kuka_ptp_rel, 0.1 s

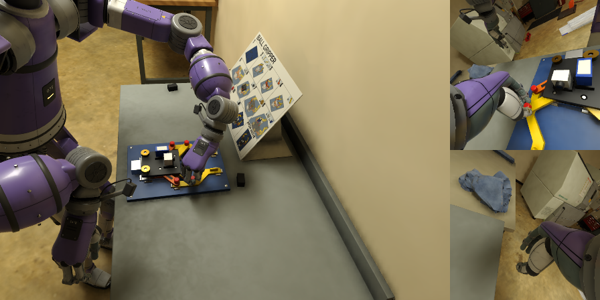R joints 72 72 -74 130 47 -113 144, 341 -361 929, 0 0 -100, 2 -100 0, 28, tips 15 25 124, 24 68 125, 6 69 125, -10 40 66. L joints 97 21 -100 74 119 -55 -71, 470 -27 885, 0 0 -100, 34 94 0, 7, tips 15 -36 124, 23 -58 125, 6 -57 125, -10 -43 56. Torso joints 476. Base. Camera 624 -582 1575, -9 71 -70, 97 22 10

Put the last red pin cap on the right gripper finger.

L: GRIP(0.0)
L: SET_thumb({thumb_x 0.0, thumb_y -3.5, thumb_z -1.5})
L: SET_index({index_x -0.2, index_y 2.2, index_z -0.7})
L: SET_middle({middle_x -0.3, middle_y 1.8, middle_z -1.0})
